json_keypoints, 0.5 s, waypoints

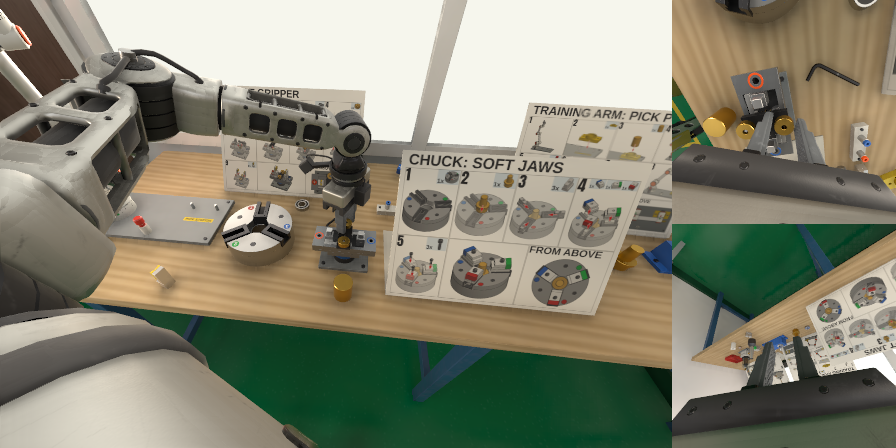R 280 -410 330, 57 0 -82, 0 100 0, 26. L 471 211 95, 0 0 -100, 100 -4 0, 31. Base. Head 29 46. Camera 111 39 498, 61 34 -72, 48 -88 0
{"right": {"points": [212.0, -410.5, 429.4, 280.0, -433.5, 330.4, 280.1, -387.4, 330.5]}, "left": {"points": [471.9, 210.8, 215.3, 497.0, 209.7, 95.2, 445.8, 211.9, 95.4]}, "base": [0.0, 0.0, 0.000], "head": [0.501, 0.798]}

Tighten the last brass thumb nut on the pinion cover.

{"right": {"points": [212.0, -410.6, 429.4, 280.0, -433.6, 330.5, 280.1, -387.5, 330.6]}, "left": {"points": [471.9, 209.2, 215.5, 483.3, 232.7, 95.6, 460.4, 186.7, 95.4]}, "base": [0.2, 0.0, 0.000]}
